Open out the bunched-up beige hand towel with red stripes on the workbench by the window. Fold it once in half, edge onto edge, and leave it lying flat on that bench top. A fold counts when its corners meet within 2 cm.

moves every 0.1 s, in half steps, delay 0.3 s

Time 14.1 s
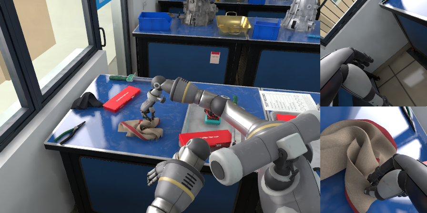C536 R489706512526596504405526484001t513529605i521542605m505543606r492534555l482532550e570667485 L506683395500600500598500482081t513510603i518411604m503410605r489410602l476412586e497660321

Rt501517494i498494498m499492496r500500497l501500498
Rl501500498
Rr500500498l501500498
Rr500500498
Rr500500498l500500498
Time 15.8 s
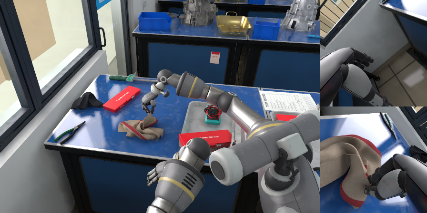C536 R489695512511599501401511490000t513530605i520540605m505541605r492535547l482535543e577664488 L506683395500600500598500482081t513510603i518411604m503410605r489410602l476412586e497660321

R501498498r500501500
R499484497502502505500 L496496498501494503500t500497501i500503501m500504500r500504500l500503501e500488500
R498466495505506512500 L494492495505488504500t500496501i500505501m500505500r500505500l500503502e499476497
R499442493511510519500 L494484490507480508500t500495501m500505500r500505500e497462492
R496424489512512526500 L490482488511472510500t500495500i500505500m500505500r500505500e499450493
R495414488513512528500 L486480487513468511500t500495501i500502500m500501500r500504500l500502501e501442494
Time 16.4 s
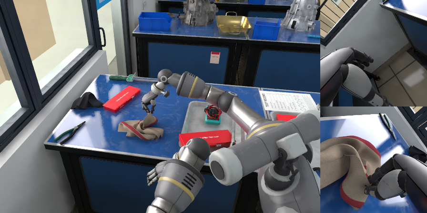C536 R489693512508600502401508491000t513530605i520540605m505541605r491536547l482535542e579663488 L506683395499600501599501485081t513509604i518412605m503412605r490412602l477414587e497658321

R495412488513512528500 L486480487511468510500t500480501i500510501m500505500l500504502e503442495
R495412488514514531500 L485480486511468510500t500499500i500501500m500502500l500502501e505442498
R495410488514514531500 L486480487513468511500t500490500i500505500m500504500l500502501e507444499
R494414484513514528500 L488480488513470511500t500508499i500497499m499500500e507450499
R493420479512516526500 L486482487513472511500t500504499i500499500m500502500r500502500l501500500e509454500
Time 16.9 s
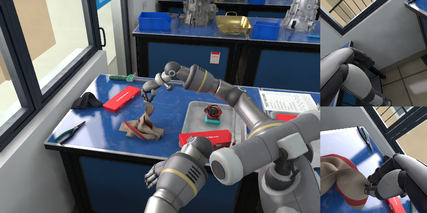C536 R487671510485598514401484502000t513530605i520540605m505541605r491536547l482535542e589658490 L502678392489599509599510513062t513495606i518422606m503419605r490418602l476417589e498643319

R491426469512516521500 L487484489515476510500t500502499i500502500m500504500r500505500l500502501e510458494
R487432458509518518500 L487484489519480511500t500498499i500505500m500505500r500505500l500505502e509462486
R483444443505522512500 L488486488522486510500t500496500i500504500m500505500r500505500l500509503e508466479
R480454432504524506500 L489492490523492511500t500495500i500504500m500505500r500505500l500504501e506472474
R478460422503526504500 L489494490527496513500t500498500i500501500m500501500r500505500l500503501e503488470
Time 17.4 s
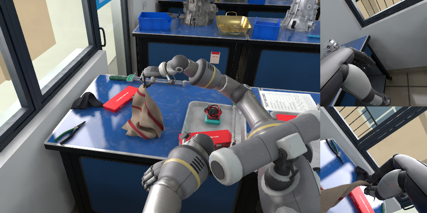C536 R484648504465589529409460513000t513530605i520540605m505541605r491536547l482535542e589656490 L498672389475595518590516540063t513498605i518423606m503423605r490422602l477419589e500630317

R479462414500528500500 L491492491530498512500t500487500i500506500m500503500l500502500e499504466
R478466407499528497500 L491494491530500512500t500499500i500501500m500501500r500501500
R476470408499528497500 L488498492530502512500t500497500i500501500m500502500r500501500
R477470409499528497500 L490496493530502512500t500504500i500500499e492530465
R479468410499528497500 L491494491529502514500i500501500e494532466
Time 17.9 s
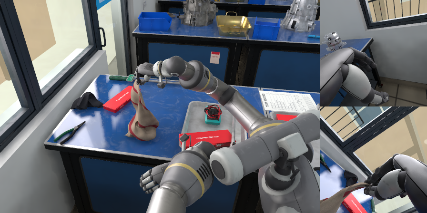C536 R479636483469587539417456534000t513530605i520540605m505540605r491536547l482535542e566655485 L495670387463584539586515549048t513489605i518429606m503428605r490428602l477427592e500628309

R479474421499524497500 L491496491525502512500e498524472
R482478431499520497500e448446457 L494498495520502510500
R484480437499518497500e481406471 L495498497521502508500
R484476437499520497500e499372466 L494498495522500509500
R484476432499522497500e498370450 L493498492522500510500e498528477
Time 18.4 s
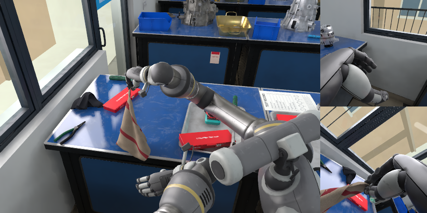C536 R473629460482588544427458553000t513530605i520540605m505540605r491536547l482535542e544646471 L492668385455567560585512551050t513492605i518430605m503429605r490429602l477428592e499635301

R485480439499520497500e492396443 L492498494520502510500e497538479
R487486454498516499500e491428449 L493500497517502506500e497538483
R492490471498510499500e494458466 L496500500511500505500e498524490
L500498500
L502500501500500500500
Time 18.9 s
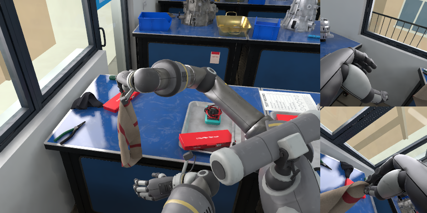C536 R469623443492588546437460567000t514530605i520540605m505540605r491536547l482535542e542617459 L490667384451550571585509552050t513492605i518430606m503429605r490429602l477428592e499643295

hold
L498500499
hold
hold
R500498500
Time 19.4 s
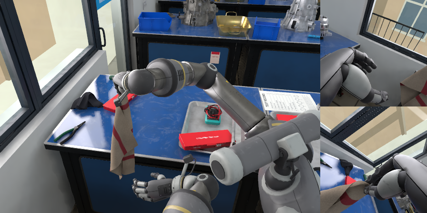C536 R469622440494589546439460569000t514530605i520540605m505540605r491536547l482535542e542615457 L490667385450547573585508552050t513492605i518430606m503429605r490429602l477428592e499644295

hold
R502498501
hold
R500500500
hold
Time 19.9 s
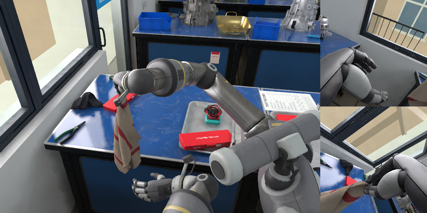C536 R469622440494589546439460569000t514530605i520540605m505540605r491536547l482535542e542615457 L490667384450547573585509552050t513492605i518430606m503429605r490429602l477428592e499644295

hold
hold
hold
hold
hold
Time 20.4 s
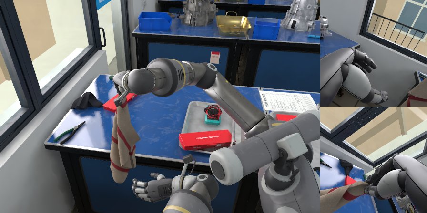C536 R469622441494589546439460569000t514530605i520540605m505540605r491536547l482535542e542615457 L490667384450547573585509552050t513492605i518430606m503429605r490429602l477428592e499644295

hold
hold
hold
hold
hold
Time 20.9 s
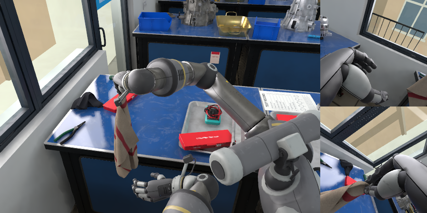C536 R469622441494589546439460569000t514530605i520540605m505540605r491536547l482535542e542615457 L490667384450547573585509552050t513492605i518430606m503429605r490429602l477428592e499644295

hold
hold
hold
hold
hold
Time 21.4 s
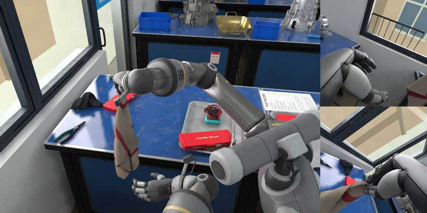C536 R469622441494589546439460569000t514530605i520540605m505540605r491536547l482535542e542615457 L490667384450547573585509552050t513492605i518430606m503429605r490429602l477428592e499644295

hold
hold
hold
hold
hold
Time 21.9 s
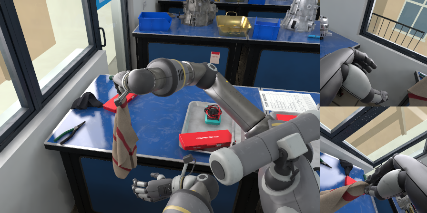C536 R469622441494589546439460569000t514530605i520540605m505540605r491536547l482535542e542615457 L490667384450547573585509552050t513492605i518430606m503429605r490429602l477428592e499644295

hold
hold
hold
hold
hold
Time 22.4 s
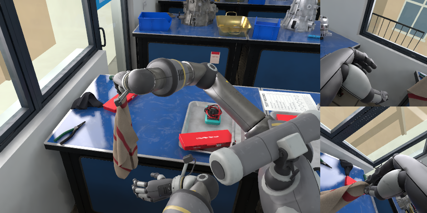C536 R469622441494589546439460569000t514530605i520540605m505540605r491536547l482535542e542615457 L490667384450547573585509552050t513492605i518430606m503429605r490429602l477428592e499644295

hold
hold
hold
hold
hold
